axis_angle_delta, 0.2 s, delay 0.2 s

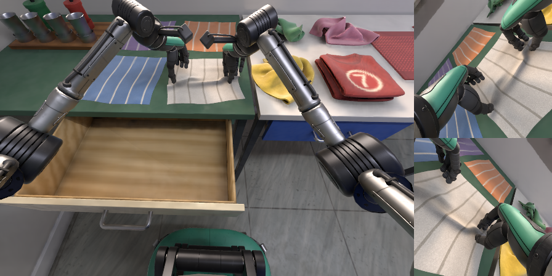R 671 -48 795, 1 0 -100, 98 20 1, 15, tips 15 24 124, 21 51 125, 4 56 125, -12 50 122, -28 50 110. L 661 116 813, 0 0 -100, -95 32 0, 66, tips 15 -6 124, 21 -87 125, 4 -87 125, -12 -88 122, -28 -90 109. Base. Camera 198 3 1151, 52 3 -85, 4 -100 -1

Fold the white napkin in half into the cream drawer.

right position: 0.0 0.0 -0.2; rotation: -0.36 0.93 -0.04 0.2; gripper: 0.0; thumb: 0.5 4.2 -1.6; index: -0.2 -2.2 -1.0; middle: 0.1 -1.3 -0.5; ring: 0.0 -0.2 0.0; little: 0.0 -0.2 0.0
left position: 0.0 0.0 0.0; gripper: 6.6; thumb: 0.0 0.0 0.0; index: 0.0 0.0 0.0; middle: 0.0 0.0 0.0; ring: 0.0 0.0 0.0; little: 0.0 0.0 0.0
base: 0.0 0.0 0.0
